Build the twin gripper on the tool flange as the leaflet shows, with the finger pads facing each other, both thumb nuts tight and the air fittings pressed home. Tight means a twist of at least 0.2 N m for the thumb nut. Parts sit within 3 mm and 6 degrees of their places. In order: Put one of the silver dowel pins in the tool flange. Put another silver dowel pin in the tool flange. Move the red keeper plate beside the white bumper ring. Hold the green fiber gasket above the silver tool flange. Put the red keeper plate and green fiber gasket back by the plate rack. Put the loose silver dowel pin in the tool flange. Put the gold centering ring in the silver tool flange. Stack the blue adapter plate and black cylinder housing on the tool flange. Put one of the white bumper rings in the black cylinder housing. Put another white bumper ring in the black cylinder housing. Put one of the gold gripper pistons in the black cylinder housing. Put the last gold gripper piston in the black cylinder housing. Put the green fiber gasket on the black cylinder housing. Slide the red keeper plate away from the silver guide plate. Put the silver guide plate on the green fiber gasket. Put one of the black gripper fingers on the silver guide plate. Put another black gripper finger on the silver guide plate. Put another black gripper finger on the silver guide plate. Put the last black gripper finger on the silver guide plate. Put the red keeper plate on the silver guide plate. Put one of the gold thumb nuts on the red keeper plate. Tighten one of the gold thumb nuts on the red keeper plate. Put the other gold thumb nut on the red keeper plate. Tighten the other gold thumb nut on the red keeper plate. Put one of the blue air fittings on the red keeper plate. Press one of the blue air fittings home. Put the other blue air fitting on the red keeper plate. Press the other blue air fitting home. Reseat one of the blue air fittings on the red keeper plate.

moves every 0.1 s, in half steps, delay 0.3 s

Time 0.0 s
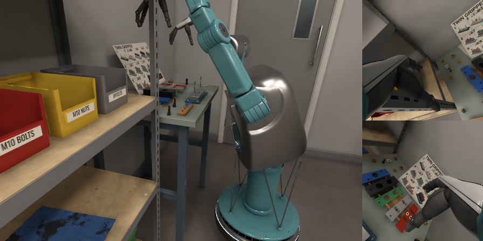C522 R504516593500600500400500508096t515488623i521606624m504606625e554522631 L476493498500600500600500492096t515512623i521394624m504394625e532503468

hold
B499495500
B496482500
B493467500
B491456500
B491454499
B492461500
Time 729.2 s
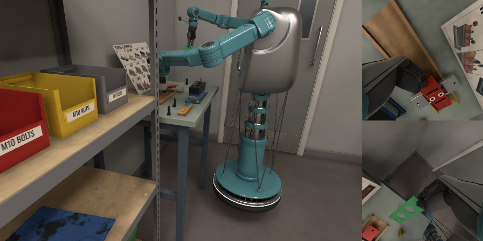C522 R517525670484584448525555580000t515543623i524548625m506549625e581483707 L480576579510540591505408540000t513458623i520448625m505448625e535521502

hold
Lt502481492i500514493m500514492
Lt501493498i500505499m500505498
Lt500501500i500499500m501500500
Lt500501500i499499500m501499500
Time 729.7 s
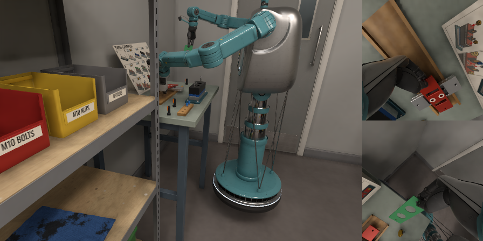C522 R517525670484584448525555580000t515543623i524548625m506549625e581483707 L481577579510540591504408540000t513459623i520448625m505448625e535522502

Rt504521490i494484492m497480484 Lt500502500i499498499m500498499
Lt500503500i499498500m500498499
L500500500t500504500i500497500m500497499
hold
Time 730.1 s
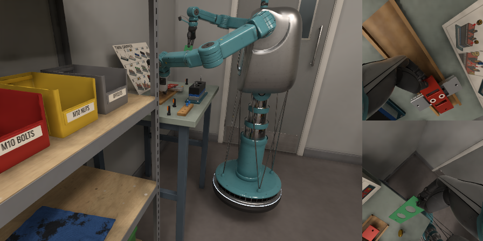C522 R517526670484584448525555580000t515543623i524548625m506549625e581483707 L481578579510541591504409540000t512460623i520446625m505446626e535522502

Lt500503500i500497500m500496500
Lt502505501i502494500m500494500
L500502500i503495500m501495500
Lt502504501i503496500
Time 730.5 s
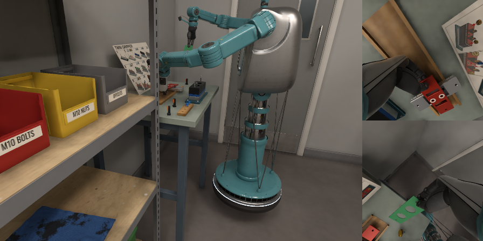C522 R517525670484584448525555580000t515543623i524547625m506549624e581483707 L481578579510541591505409540005t512464623i519443625m505443625e535522502

Lt501504500i503497500m501496500
Lt501505500i502496500m501493500
L499504498
Lm501492501
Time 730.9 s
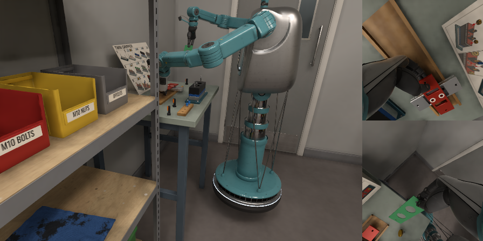C522 R517525670484584448525555580000t515543623i524547625m506549624e581483707 L481578579510541591505409541015t514468624i522438625m506439625e535522502

hold
L497508493m501492501
L497508488
L495508480m501492501
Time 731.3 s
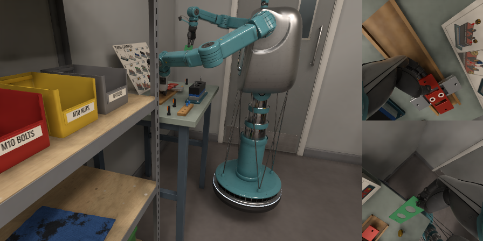C522 R517525670484584448525555580000t515543623i524547625m506549624e581483707 L481577579510541591504409541022t515472624i524434625m506437624e535522503

L494508474
L493506472
L493504472m501493501
L492498470
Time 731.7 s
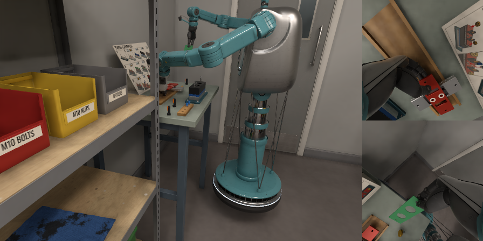C522 R517525670484584448525555580000t515543623i524547625m506549624e581483707 L480577577510541591505409541024t515473624i524434625m507435625e535521502

L492488469m500494501
L492474475503500501500
L494466483m499503500
L497478490m499505499
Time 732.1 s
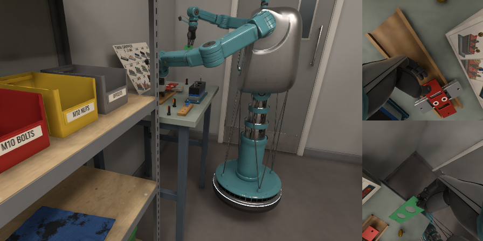C522 R517526670484584448525555580000t515543623i524547625m506549624e581484707 L479577573510541590505409541026t515473624i524434625m507431625e535521500

L498492496m500506499
hold
Lm500502500
L500498500t500502500i500497500m500498500
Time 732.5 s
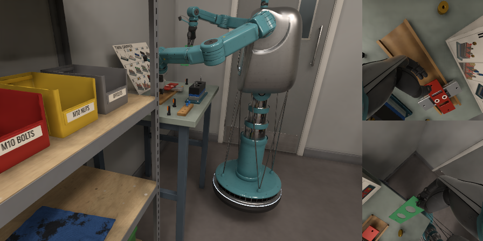C522 R517525670484584448525555580000t515543623i524547625m506549624e581483707 L478571568510540591505409540026t515473624i524434625m507430626e536518497

L503492501
L504482503
L506470508497504504500
L510464511494508505500
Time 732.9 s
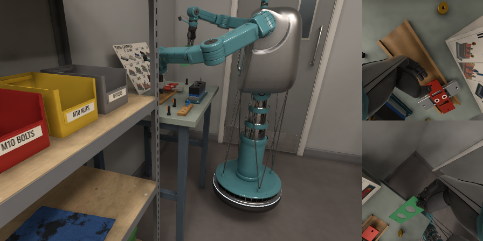C522 R517525670484584448525555580000t515543623i524547625m506549624e581483707 L478571568510540591505408540026t515474624i524433625m507433625e536518497

L514464515491514509500
L517464521488518512500e490476503
L520466524486520513500
L521470525486520513500
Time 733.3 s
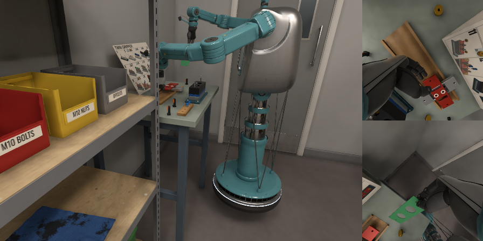C522 R517525670484584448525555580000t515543623i524547625m506549624e581483707 L479565570512543590508410542029t515475624i524431625m507431625e536516496

L524474526486520513500
L525474528487520515500
L525476530487520515500
L525478530486520513500
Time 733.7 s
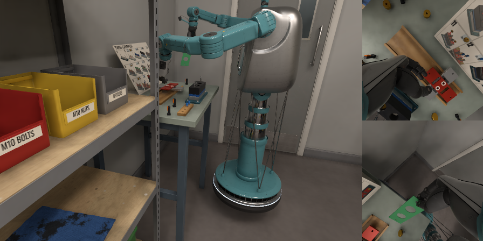C522 R517525670484584448525554580000t515543623i524547625m506549624e581483707 L483559574519553583523416548029t515475624i524431625m507431625e534512497

L528482531486520513500
L529482533486520513500
L529484533486520513500
L529486533487520515500
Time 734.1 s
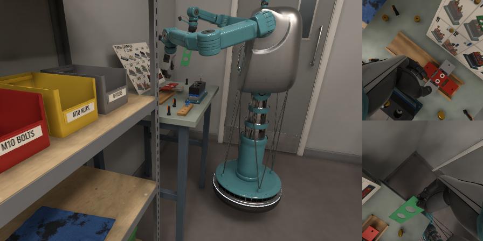C522 R517525670484584448525554580000t515543623i524547625m506549624e581483707 L489554580525563573539424552029t515475624i524431625m507431625e531509500

L531490532487518515500
L533492533486518513500
L533494531486520513500
L531494532486520513500e484486532
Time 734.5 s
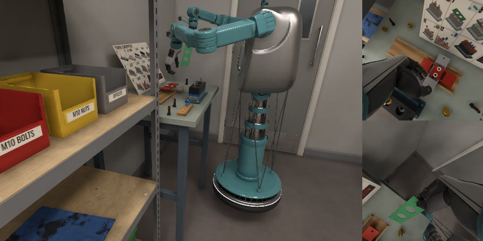C522 R517525670484584448525554580000t515543623i524547625m506549624e581483707 L495551587527573563555435552029t515475624i524431625m507431625e528507505

L533496533486520513500
L533498533487520515500
L534500530487520515500
L534502530486520513500
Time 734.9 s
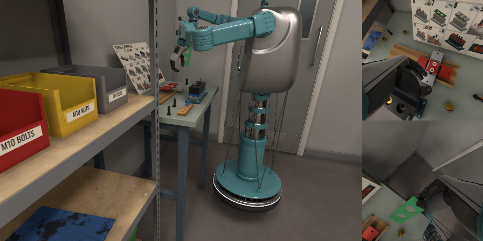C522 R517526670484584448525554580000t515543623i524547625m506549624e581483707 L503549593527582550569447549029t515475624i524431625m507431625e525506511

L534502530486520513500
L534502530486520513500
L536506529486520513500
L535510527486520513500
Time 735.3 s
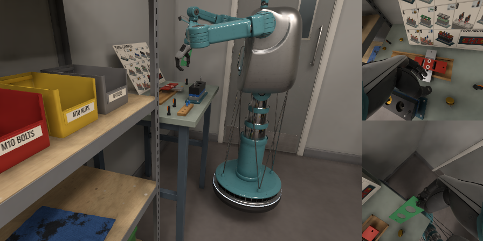C522 R517525670484584448525554580000t515543623i524547625m506549624e581483707 L510550600525589538581460543029t515475624i524431625m507431625e522504520

L535510527487518515500e497492548
L535510527487518515500e497480550
L534512526486520513500e498472552
L535516523486520513500e499468554
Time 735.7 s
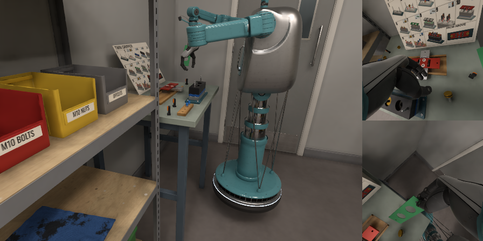C522 R517525670484584448525554580000t515543623i524547625m506549624e581483707 L517551606520595525590473533029t515475624i524431625m507431625e521504530

L535520523486520513500e502472555
L535520521486520513500
L534522519486520513500
L533526518486518513500
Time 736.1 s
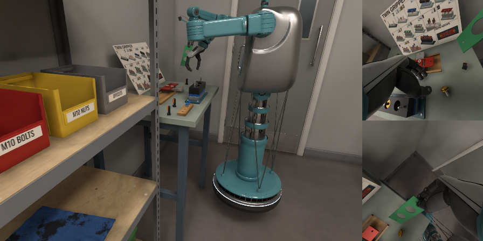C522 R517526670484584448526554580000t515543623i524547625m506549624e581483707 L525554611512599512597486522029t515475624i524431625m507431625e520498541

L530530517492514511500
L528532513495508507500e511512537
L525534510497504504500
L520536508
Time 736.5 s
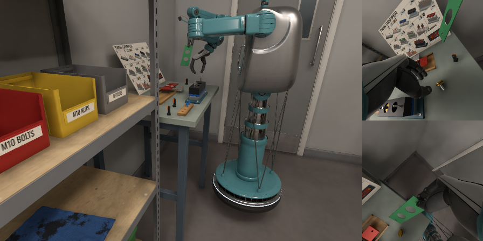C522 R517525670484584448525554580000t515543623i524547625m506549624e581483707 L532559615503600501600497508029t515475624i524431625m507431625e522498553

L516540506
L512540503
L507532501
L504524500
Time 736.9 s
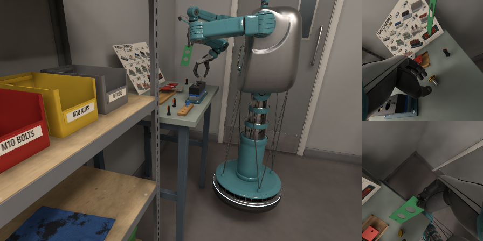C522 R517525670484584448525554580000t515543623i524547625m506549624e581483707 L537567617499600498600501504029t515475624i524431625m507431625e525502559

L502512499
L500504500
hold
hold
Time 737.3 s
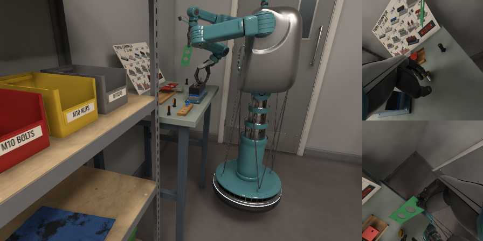C522 R517525670484584448525555580000t515543623i524547625m506549624e581483707 L539574617499600498600501504029t515475624i524431625m507431625e526506561

L500506500501500497500
L498512501503500496500
L496512502
L496512500
L494510501
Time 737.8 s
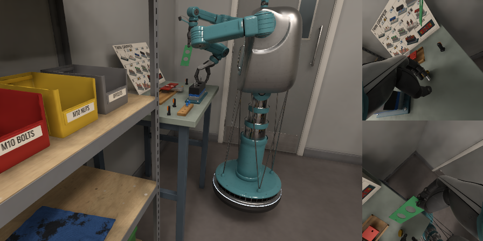C522 R517525670484584448525555580000t515543623i524547625m506549624e581483707 L539575618500600499600500504029t515475624i524431625m507431625e526507561

L491506500
L491502500
L491498500e496490497
L488496499
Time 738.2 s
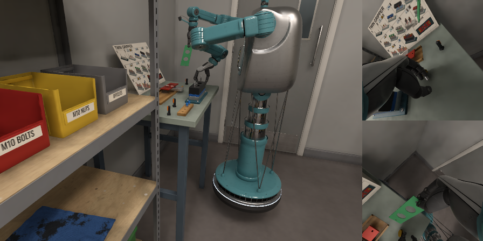C522 R517525670484584448525555580000t515543623i524547625m506549624e581483707 L538578618501600499600499504029t515475624i524431625m507431625e526508559

L488498499
L488498499
L487498500
L487498500
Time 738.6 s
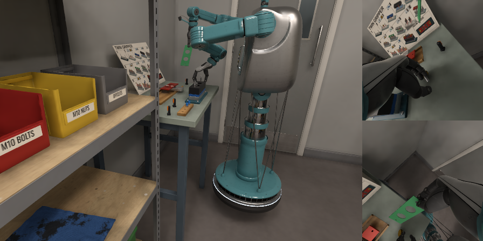C522 R517525670484584448525555580000t515543623i524547625m506549624e581483707 L536577618501600500600499504029t515475624i524431625m507431625e526507559

L487498500
L487498500
L487500500
L487500500
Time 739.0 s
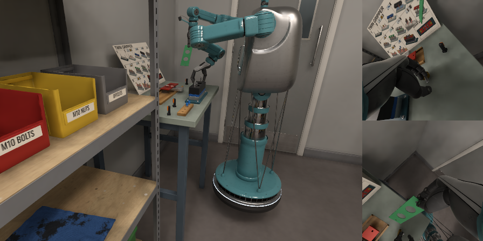C522 R517526670484584448525555580000t515543623i524547625m506549624e581483707 L533577617501600499600499504029t515475624i524431625m507431625e525506558

L487500500
L487502500
L487504500
L487504500
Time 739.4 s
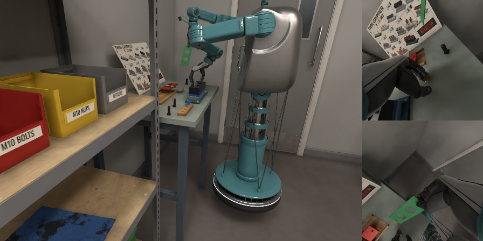C522 R517525670484584448525555580000t515543623i524547625m506549624e581483707 L530577617501600499600499504029t515475624i524431625m507431625e525506556

L487504500
L487502500
L486502498
L486502498
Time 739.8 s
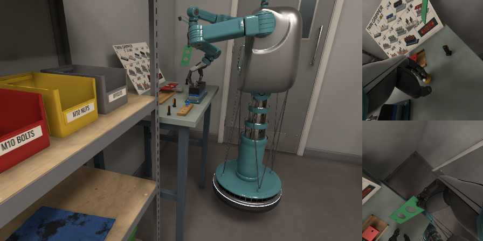C522 R517525670484584448525555580000t515543623i524547625m506549624e581483707 L527577617501600500600499504029t515475624i524431625m507431625e524506555

L487502500
L487502500e497492499
L487502500
L489500501
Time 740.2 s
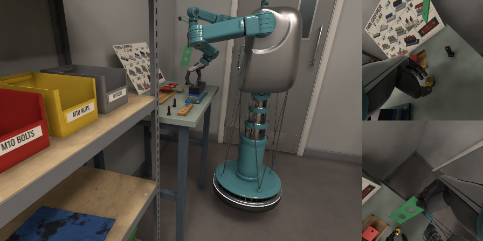C522 R517525670484584448525555580000t515543623i524547625m506549624e581483707 L524578617501600500600499504029t515475624i524431625m507431625e524506554

L491500500
Rt505522490i493483491m497481485 L493500499
L496500500
hold
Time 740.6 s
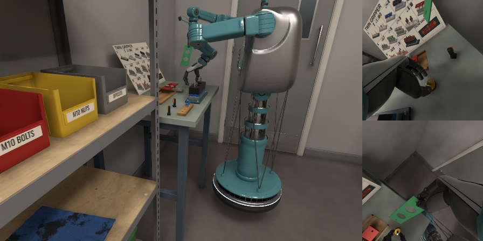C522 R517525670484584448525555580000t515543623i524547625m506549624e581483707 L521578617501600500600499504029t515475624i524431625m507431625e523504553

L498500501
hold
L500500500
L502500499
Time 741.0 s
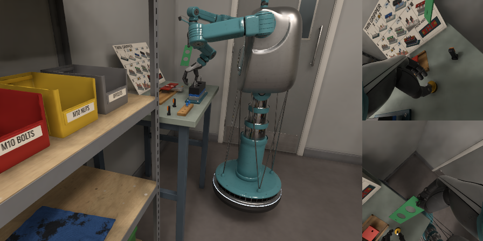C522 R517525670484584448525555580000t516543623i524547625m506549624e581483707 L520578617501600500600499504029t515475624i524431625m507431625e523504553

L506502499
L512506501500502500500
L514506502
L513506500
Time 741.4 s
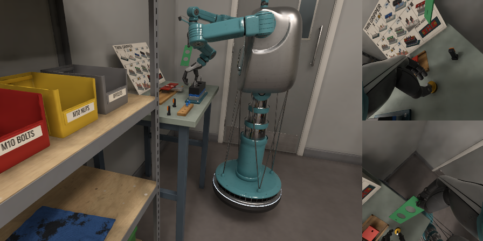C522 R517525670484584448525555580000t516543623i524547625m506549624e581483707 L520578617501600500600499504029t515475624i524431625m507431625e523504553

hold
L503500501
hold
Lt500496500i500505500m500504500
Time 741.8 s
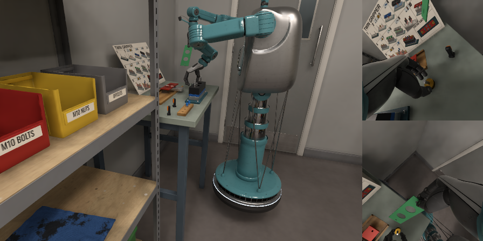C522 R517525670484584448525555580000t516543623i524547625m506549624e581483707 L523579617501600500600499503029t515475624i524431625m507431625e524506554

hold
Lm500505500
Lt500497500i500505500m500505500
Li500505500m500505500
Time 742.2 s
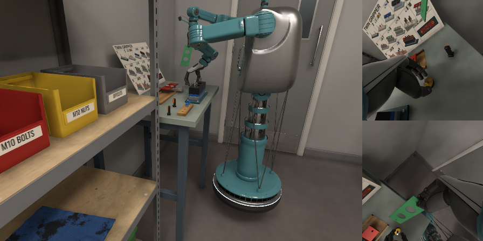C522 R517525670484584448525555580000t516543623i524547625m506549624e581483707 L523579617501600500600499503028t515475624i524432625m507432625e524506554

Lt500497500i500505500m500505500
Li500505500m500505500
Lt500497500i500505500m500505500
Lt500497500i500505500m500505500
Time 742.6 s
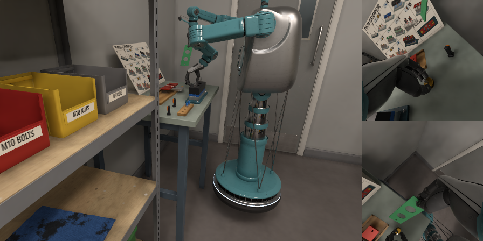C522 R517525670484584448525555580000t516543623i524547625m506549624e581483707 L523579617501600500600499503017t515470624i524438625m507438625e524506554

Lt500497501i500505500m500505500
Lt500497501i500506500m500505500
Lt500496500m500505500
Lm500501500
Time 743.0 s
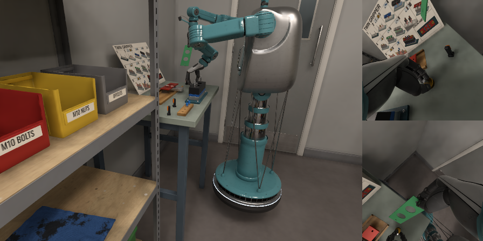C522 R517525670484584448525555580000t516543623i524547625m506549624e581483707 L523579617501600500600499503009t515467624i524444626m507444625e524506554

Lt500495499i499502499m499502499
Lt501491497i499503498m499503497
Lt501488496i498505498m499505497
Lt501492498i499503499m500504498
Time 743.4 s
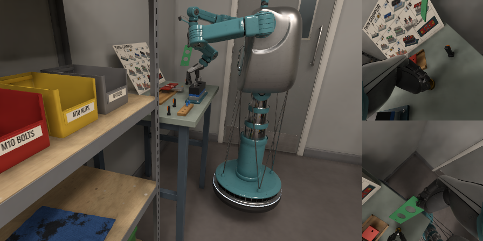C522 R517525670484584448525555580000t516543623i524547625m506549624e581483707 L523579617501600500600499503003t515466625i524448626m507447626e524506554

Lt500494498
Li499504498
hold
hold
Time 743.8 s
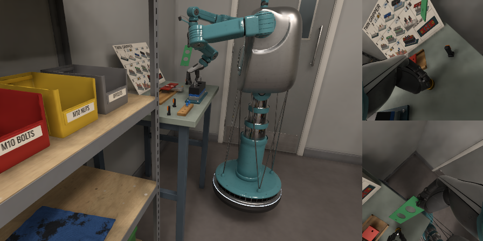C522 R517525670484584448525555580000t516543623i524547625m506549624e581483707 L523579617501600500600499503001t515463624i524448626m506447625e524506554

L500498500
L500496500
L500494500
L500492500
